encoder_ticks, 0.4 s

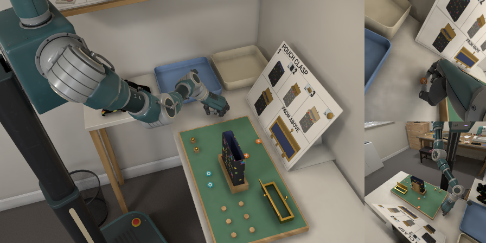R joints 34 -6 -50 41 163 64 -90, 588 10 7, 0 0 -100, 81 -58 0, 7, tips 17 31 106, 18 62 108, 6 44 68, -10 42 60, -22 41 54. Torso joints 905. Base. Camera -58 -823 1066, 34 61 -72, 82 -57 -9
2430,1981,1476,2515,3903,2780,1029,7,17,31,106,18,62,108,6,44,68,-10,42,60,-22,41,54,905,0,0,2048

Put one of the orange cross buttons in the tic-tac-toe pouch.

2427,1985,1477,2527,3904,2787,1024,4,17,33,106,18,60,107,6,44,68,-10,42,60,-21,41,54,905,0,0,2048
